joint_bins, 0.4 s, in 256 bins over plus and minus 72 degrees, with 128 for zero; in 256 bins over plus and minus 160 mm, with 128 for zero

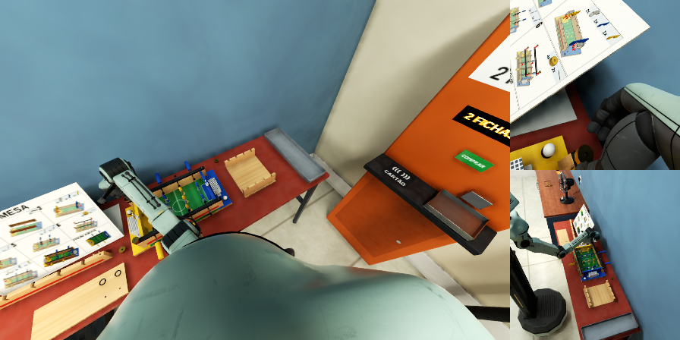R joints -28 36 76 12 -77 -19, 672 387 110, 0 0 -100, 66 75 0, 45, tips 20 21 149, 31 86 150, 8 85 149, -13 48 79. Torso joints 664. Base. Head -23 54. Camera 97 -29 815, 55 -23 -80, -38 -92 0

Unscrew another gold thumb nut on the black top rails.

129 130 124 128 130 127 63 128 132 128 128 128 128 128 128 128 128 128 128 128 128 128 128 128 128
